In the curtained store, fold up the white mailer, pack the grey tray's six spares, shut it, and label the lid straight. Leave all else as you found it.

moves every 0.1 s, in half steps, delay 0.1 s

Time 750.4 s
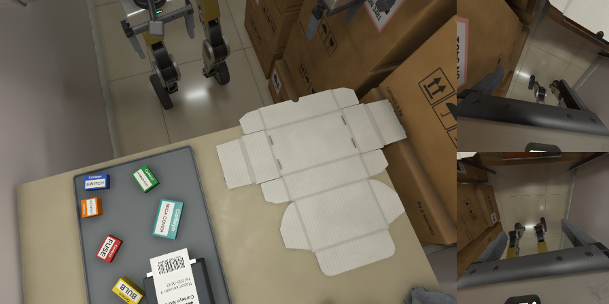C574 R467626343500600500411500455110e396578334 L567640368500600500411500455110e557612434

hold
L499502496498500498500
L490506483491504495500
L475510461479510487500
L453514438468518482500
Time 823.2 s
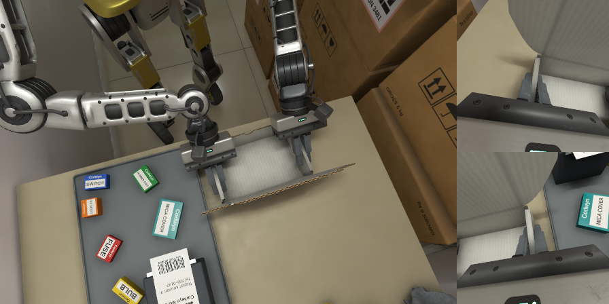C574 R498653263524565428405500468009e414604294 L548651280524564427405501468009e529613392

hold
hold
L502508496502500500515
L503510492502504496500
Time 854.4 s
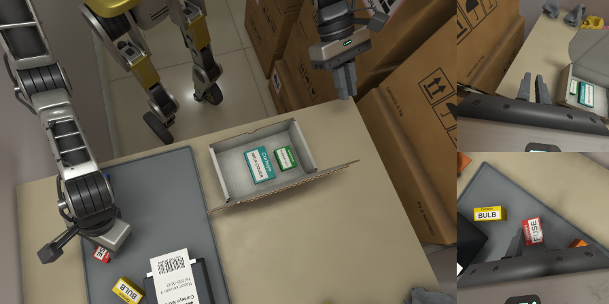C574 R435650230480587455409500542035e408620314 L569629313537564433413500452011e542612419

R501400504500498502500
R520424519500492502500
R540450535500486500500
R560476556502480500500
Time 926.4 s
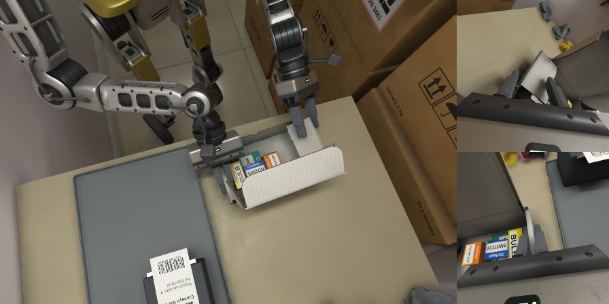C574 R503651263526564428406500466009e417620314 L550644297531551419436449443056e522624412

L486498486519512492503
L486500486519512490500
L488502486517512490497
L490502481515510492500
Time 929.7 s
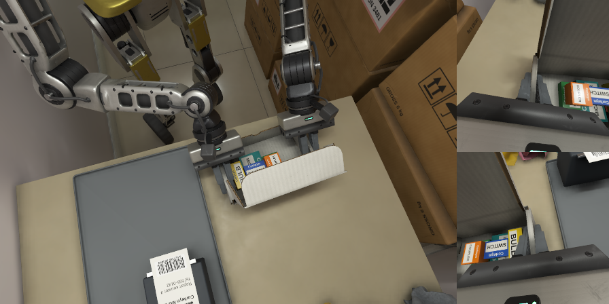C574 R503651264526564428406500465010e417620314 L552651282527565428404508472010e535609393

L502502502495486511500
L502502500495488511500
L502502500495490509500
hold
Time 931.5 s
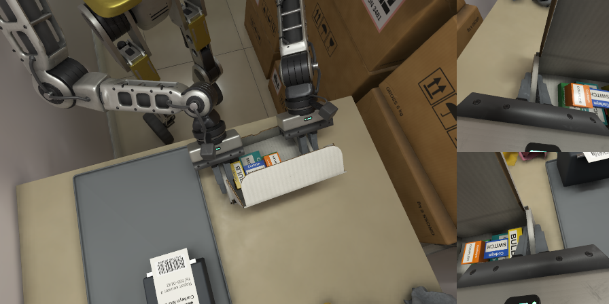C574 R503651264526564428406500466010e417620314 L552652281527563427405507470010e533610393

R505504495496486514503 L504516502507504495514
R503510494494486513500 L502516502507506493503
R500518496495488511500 L502514500503506492500
R500520498497490512500 L502520500503508490500
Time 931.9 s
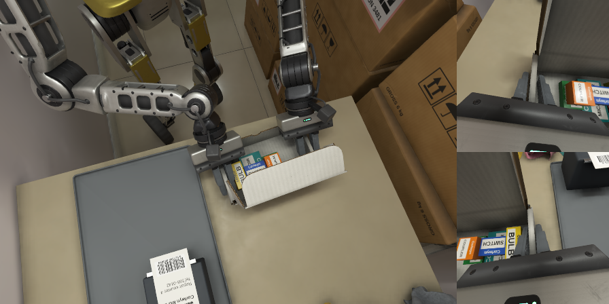C574 R503652263527564428409491458013e417620313 L552652282527564429404511473014e534609393

R498526498497492512500 L502526500503510490500
R498526498 L502528500
R500526500500496504500
hold
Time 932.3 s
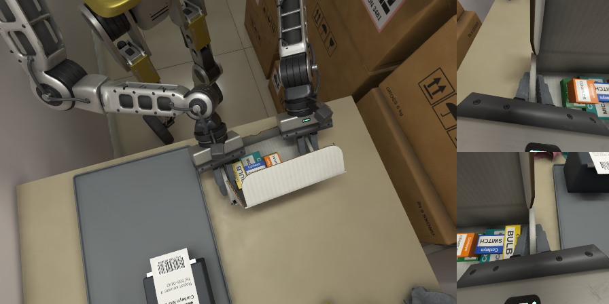C574 R503653263526564428411486456014e418619312 L552653282528564429404516476015e534609392

hold
hold
R500524498498496500500
R500522498 L502524500500504500505
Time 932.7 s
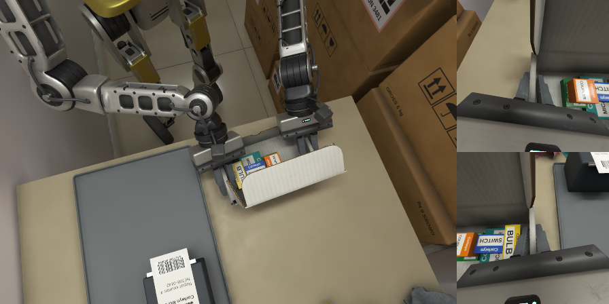C574 R503653263526565428412486455014e418619312 L552653282528565429404516476015e534609392

R500514498501502494500e492500499 L502518500497498506500
R500504498504508486505 L502506500492490513510
R498492502502514482503 L500492504490484519500
R495482507502516482500 L497482508488482519500
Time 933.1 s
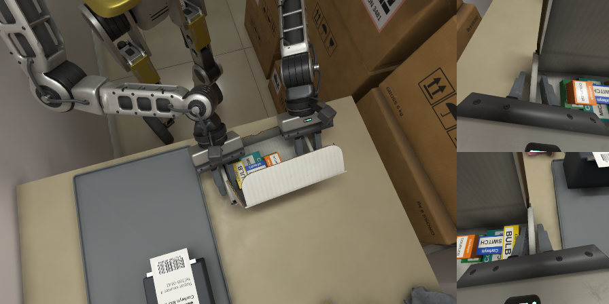C574 R503653263526566429409492459019e418619312 L553653282527566430405509472030e534609392

R497482510502510486500 L497482508491488511500
R498490504
hold
L500500498
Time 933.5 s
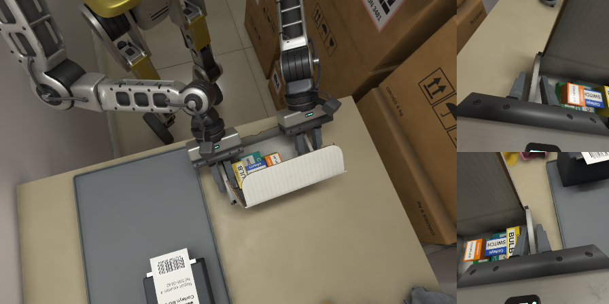C574 R503650264527565429406500465016e416620314 L552650283527564429406501465030e533611394

hold
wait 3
R491476525500502500500 L491478521500500502500
R482450550 L483456544
R478438562 L481446554
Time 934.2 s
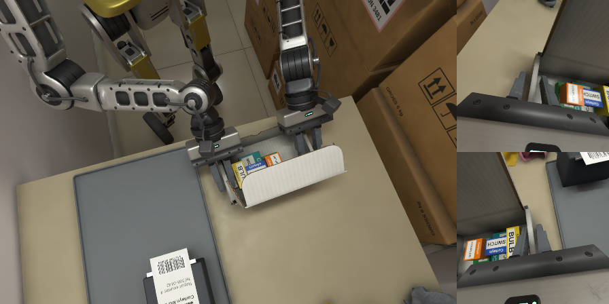C574 R502648266527564428406500465016e416620314 L551648284527564428406500465030e534612396

R481440558500500500505 L482446552500502500503
R489444543499496506500e505498495 L488450551500500500503e525498545
R501444528496488514500 L501454555500498500487
R511448511496482520500 L529470558500490500500
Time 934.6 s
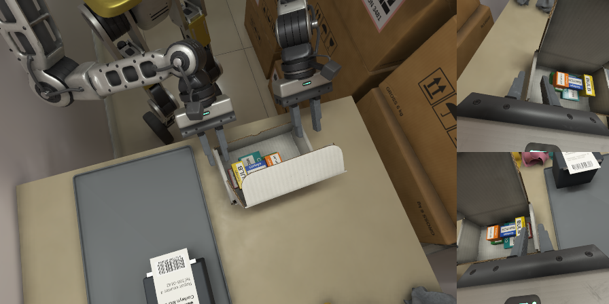C574 R498635278527565429407499464021e414621316 L548637296527564428406500465033e538613407

R516452502497478526503 L557482559500482500491
R517452496497476528500 L573490559500478500500
R519450494497474528503 L572494553502480500500
R519450494497474526500 L546496534500488500500
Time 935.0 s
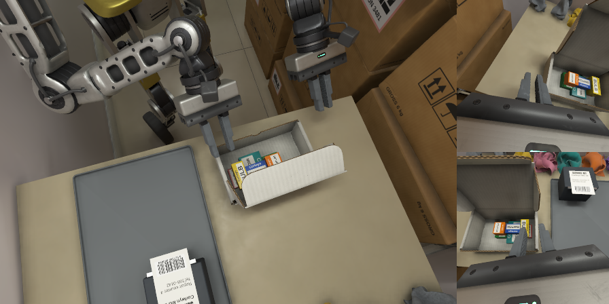C574 R501625279526567430415482450024e421617310 L558632309535564431411500455011e542612417

R519452492495474526504 L517500512500494500500
R519454494495474526500
R519454494497474528503
R519452494497474528500
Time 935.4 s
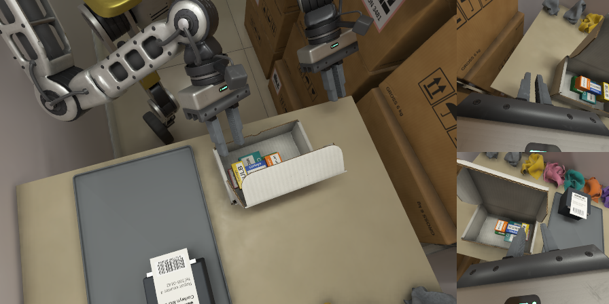C574 R505614278526570433432465436031e428610303 L564631313539564434414500450011e543612420

R519450492495476526503
R519454490495476526500
R522458489497474526504
R525464481497474526500
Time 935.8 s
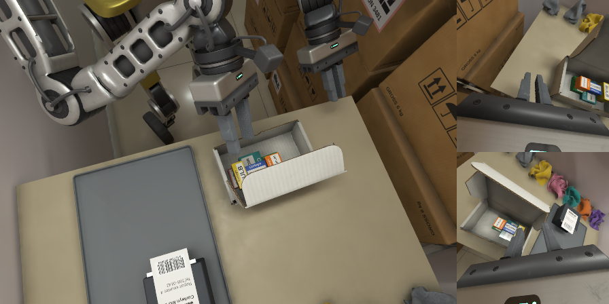C574 R509604276524573436454450427037e436602297 L564631313539564434414500450011e543612420

R527472473495474526505
R530484465495472524500
R533490460495472524505
R536492456495472524500
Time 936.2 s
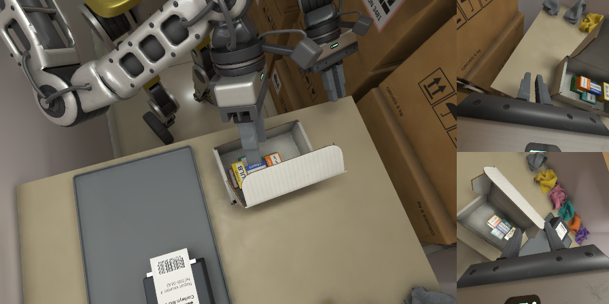C574 R515598271523575438480442421046e441593293 L564631313539564434414500450011e543612420

R540494455497472522505
R540496455497472522500
R537496458495472524504
R535500462495474522500
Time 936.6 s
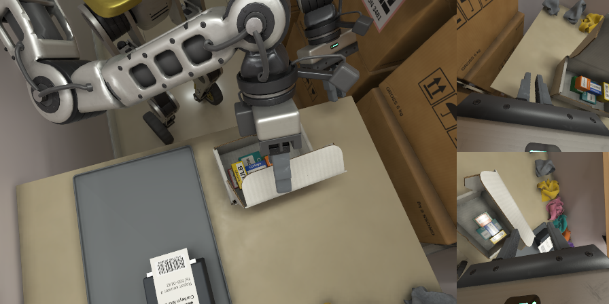C574 R523596261522578441507438422056e446585291 L564631313539564434414500450011e543612420

R528508467496478518500
R519526478497486510500
R509538491
R502532498
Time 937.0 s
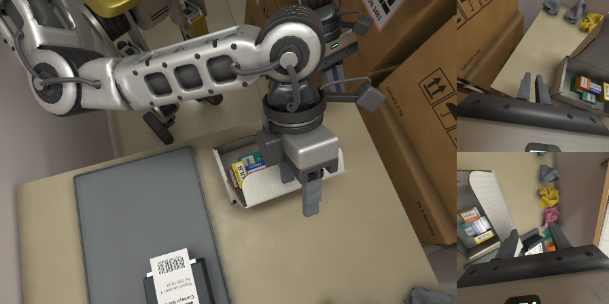C574 R529598254521579442527438426060e450580291 L564631313539564434414500450011e543612420

hold
hold
hold
R492514519508500501500
